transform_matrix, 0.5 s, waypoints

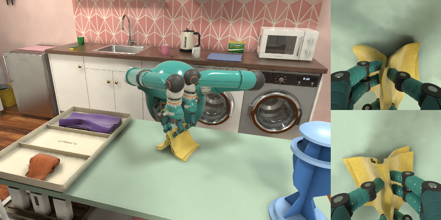R 556 140 892, -8 -4 -100, -46 -88 8, 6, tips 0 -10 143, 12 11 145, -12 13 145. L 486 175 893, 1 -10 -100, 48 87 -8, 4, tips 0 9 143, 12 -13 145, -12 -12 145. Base. Camera 1433 367 1408, -88 -26 -41, -29 96 1
right matrix: 0.882 -0.463 -0.085 0.556 -0.468 -0.883 -0.043 0.140 -0.055 0.078 -0.995 0.892; gripper: 0.006; thumb: 0.000 -0.010 0.143; index: 0.012 0.011 0.145; middle: -0.012 0.013 0.145
left matrix: -0.878 0.479 0.008 0.486 0.476 0.874 -0.097 0.175 -0.053 -0.082 -0.995 0.893; gripper: 0.004; thumb: 0.000 0.009 0.143; index: 0.012 -0.013 0.145; middle: -0.012 -0.012 0.145
base: 0.000 0.000 0.000

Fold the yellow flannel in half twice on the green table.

right matrix: 0.832 -0.548 -0.084 0.550 -0.553 -0.832 -0.040 0.131 -0.048 0.080 -0.996 0.938; gripper: 0.000; thumb: 0.000 0.008 0.133; index: 0.012 -0.003 0.138; middle: -0.012 -0.003 0.138
left matrix: -0.825 0.565 0.001 0.482 0.563 0.822 -0.087 0.172 -0.050 -0.071 -0.996 0.939; gripper: 0.000; thumb: 0.000 -0.009 0.133; index: 0.012 0.005 0.137; middle: -0.012 0.005 0.138
